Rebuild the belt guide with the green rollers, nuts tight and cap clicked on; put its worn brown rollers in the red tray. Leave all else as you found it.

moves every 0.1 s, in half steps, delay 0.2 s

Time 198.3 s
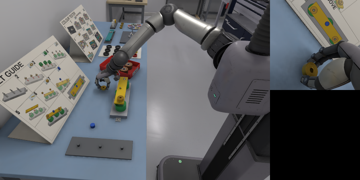C540 R459640426503600500401503514022t512521604i520555606m505556605r492534551e540554448

R589430515500494500500r500500498
R599442515500492500500
R595460513
R585474510500494500500r500501498
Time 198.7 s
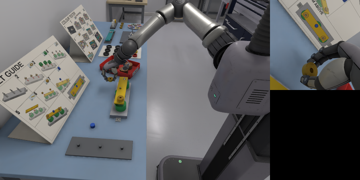C540 R472628428503600500401503511021t512521605i520555606m505556605r492534549e555549457

R566490508
R548498507500496498500
R528502503
R512502499r500501499
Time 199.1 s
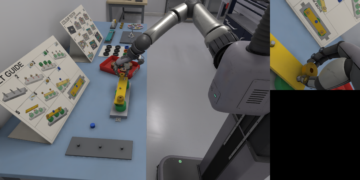C540 R485625430502600500400502508021t513521605i520555606m505556605r492535547e569553464

hold
hold
hold
hold
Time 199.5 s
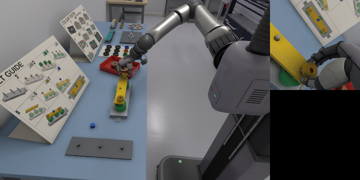C540 R486625430503600500400503507021t513521605i520555606m505556605r492536546e570553464

hold
hold
R500500500
hold
hold
R500498498
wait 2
R499500494502500500500
R497504492
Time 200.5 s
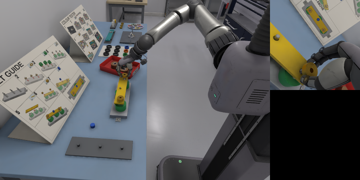C540 R486625431503600500400503507021t513521605i520555606m505556605r492536546e570553464

R497506492
R497508494
R498508496
R500506498
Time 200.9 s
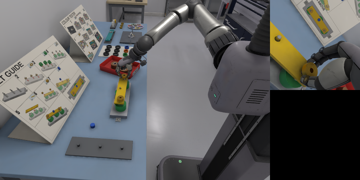C540 R485626430503600501400503507021t513521605i520555606m505556605r492536546e568553464

R500502498
hold
hold
R498500498500544498500
R498500498500588498500
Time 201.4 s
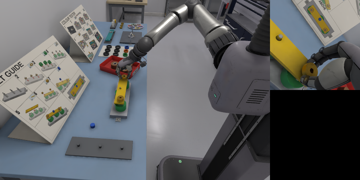C540 R485627430503600501400503507021t512521605i520554606m505556605r492536546e568553464

R498500498502624500500e410470451
R498500498502634502500
R500498498502638502500
R500498498502634500500t503515496i499494498m499493497
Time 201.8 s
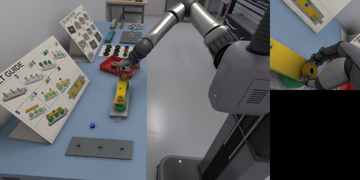C540 R487627430504600499417504555021t512521605i520554605m505556605r492536546e555548457

R500496498502598500500t501506499i500498499m500497499
R502494498t500499500i500501500m500501500
R502494500t500498500i500502500m501502500
R502494500500500500500t501496500i500503500m500502500
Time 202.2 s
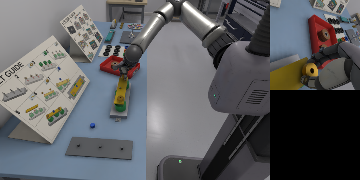C540 R489627430502600498473503596022t511521605i520555605m505557606r492536546e543546447

R502496498500468500500t501496500i500504500m500504500
R500498498500432500500t501490500i500512500m500510500r500499504e545502538
R502500498500402500500t500486500i500517500m500515500r500498505
R502498498500392500500t500489500r500498506
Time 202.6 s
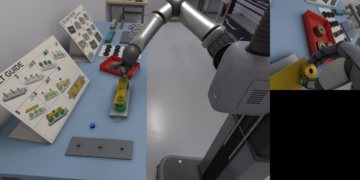C540 R489627430502600498466503594030t512517605i520559606m505561606r492536547e546546449

R502498498500390500500i500507500r500499505e587528561
R500498496500392500500r500500504
R492500499500410500500
R486502501500432502500
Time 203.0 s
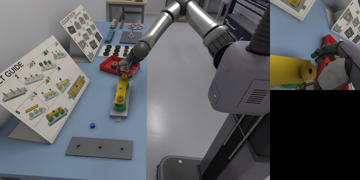C540 R487627431504600499417503555057t512505605i520574606m505574606r492534553e560550460

R484502500500462502500
R492502499500482500500
hold
hold
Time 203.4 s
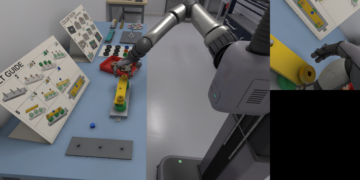C540 R483627431503600501402503520057t512504605i520574606m505574606r492534555e564552462

hold
R490498501
R482498500
R475500490
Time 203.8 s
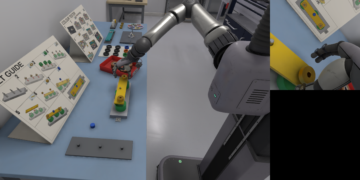C540 R483627431504600500402503519057t512504605i520574606m505574606r492534555e564552462

R474500479
R466500477t502504500
R459498486
R459498504t502509501
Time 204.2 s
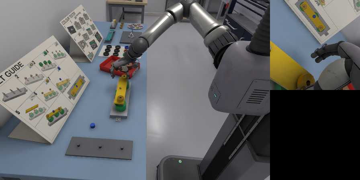C540 R479627429504600500402504519063t511498604i520574606m505574606r492534555e559550459

R466498521t500509501
R483498535t498509500
R498498540t496507500e517514514
R517500536
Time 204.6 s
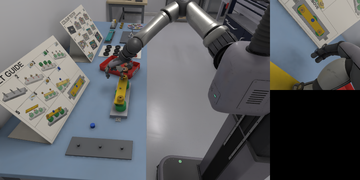C540 R473627431504600501402504519055t516507605i520574606m505574606r492534555e555549457

R530498525t497500500
R538498506t498496500
R539498490t499494500
R533500473t500491500
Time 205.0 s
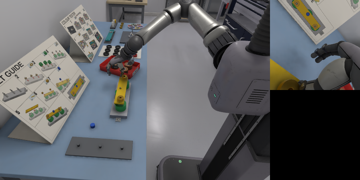C540 R476627436503600500402503519049t512512605i520574606m505574606r492534555e561551461

R524500462t503490500
R504500456t505491500
R486498456t508494500
R469498469t509498500
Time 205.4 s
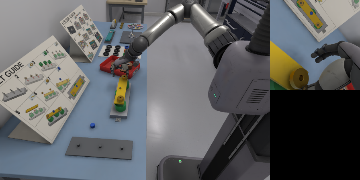C540 R481627432504600501402503519060t507502604i520574606m505574606r492534555e562551461

R461498484t508503501
R459498504t505504500
R468498521t501506500
R483498533t499505500
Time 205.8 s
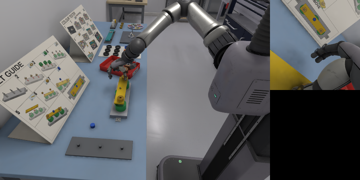C540 R475627428504600501402504519062t517500604i520574606m505574606r492534555e556549457

R499498536t496504500
R515500536t493504501
R529500529t491501500
R541502512t490498500e540520524
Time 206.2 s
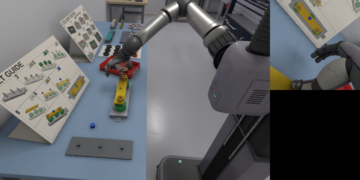C540 R473627434503600500402503519053t520508604i520574606m505574606r492534555e557549458

R545502494t491494500
R537500475t494491500
R524498462t499490500
R504500456t502491500
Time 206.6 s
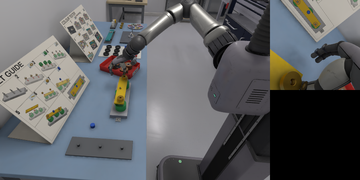C540 R479627435504600501402503519052t507509604i520574606m505574606r492534555e563552462

R486500456t505493500
R471498469t508498500
R461498484t510503501
R459498504t509507501
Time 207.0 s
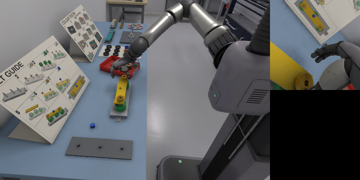C540 R479628429504600501402504519066t507495603i520574606m505574606r492534555e559550459

R464500521t503509500
R481498534t499509500
R498498538t496508500
R517498536t493506500
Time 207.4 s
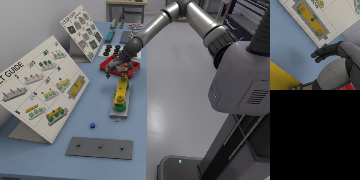C540 R473627431504600500402504519059t520502604i520574606m505574606r492534555e555549457

R532500525t492502500
R539502510t492498500
R541502494t494495500
R534502477t497493500e519514512
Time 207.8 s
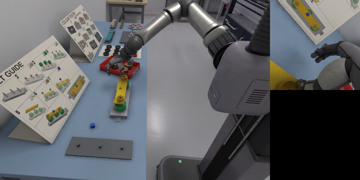C540 R476627436503600500402503519049t513512604i520574606m505574606r492534555e561551460

R525500466t500491501
R523500468t502491501
R525498474t505493501
Rt507497500
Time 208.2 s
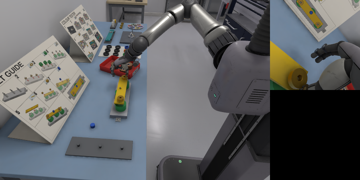C540 R481628433504600501402503519057t506504604i520574606m505574606r492534555e563552462

R511500493t504501500
Rt502503500
hold
hold
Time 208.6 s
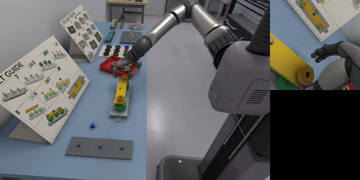C540 R483628431503600501402503519059t513503605i520574606m505574606r492534555e564553462

R490498499
R480498500
R473498489
R472498479
R468498477t501504500
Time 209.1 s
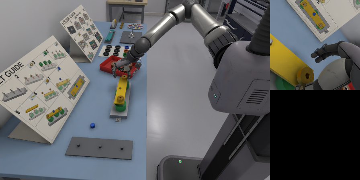C540 R482628431504600501402504519059t512503605i520574606m505574606r492534555e562551461

R463498486t502507501
R461498504t501509501
R466498521t499510501
R481500534t497510500
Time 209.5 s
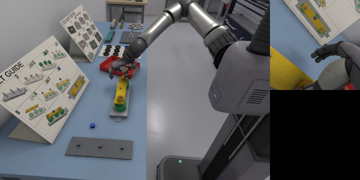C540 R477628428504600501402504519063t515499604i520574606m505574606r492534555e556549458

R498500542t495508500
R518500538t494503499
R532498527t496500500
R538498506t498496500
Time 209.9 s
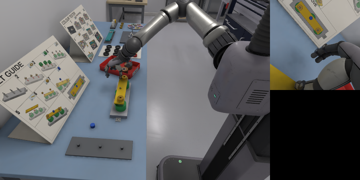C540 R473628434504600501402504519051t514510605i520574606m505574606r492534555e558550459

R537500491t500495500
R529500475t502494500e515512509
R518500463t503494500
R502498458t505493500
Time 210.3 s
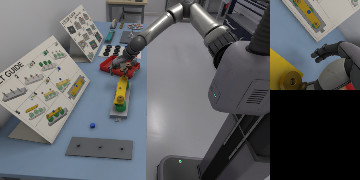C540 R479628436503600501402503519052t510509604i520574606m505574606r492534555e563552462

R486496458t507496500
R471498469t508500501
R461498484t507503501
R459498504t505506501
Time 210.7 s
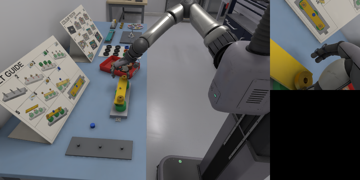C540 R480628430504600501402504519063t510499604i520574606m505574606r492534555e559551460

R464498521t502508501
R479498532t499510501
R494498538t495509500
R514500538
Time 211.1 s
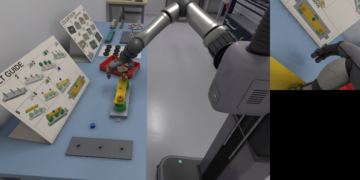C540 R474628430504600500402504519061t520500605i520574606m505574606r492534555e555549457

R529500529t491502499
R539498512t491498500
R541498494t493495500
R535498475t495492500
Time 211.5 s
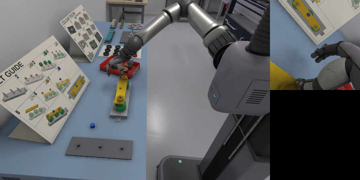C540 R476628436503600500402503519049t515513604i520574606m505574606r492534555e561551461

R522500464t499491500
R506500458t502490500
R490500457t506490500
R475498465t512490501
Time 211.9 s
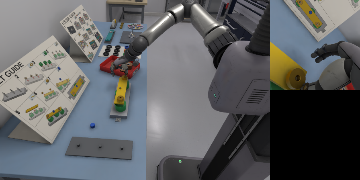C540 R480628434503600501402503519052t503510604i520574606m505574606r492534555e562551461

R464498477t517492501
R463496490t522497503e473500487
R466496503t526502503e484506495
R472494515t530506504e498506502
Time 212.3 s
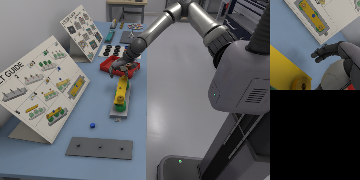C540 R477628431504600501402504518064t493497600i520574606m505574606r492534555e557549458

R484496525t533510503
R502498522t533513501
R523502516t529512499
R536502501t523510498
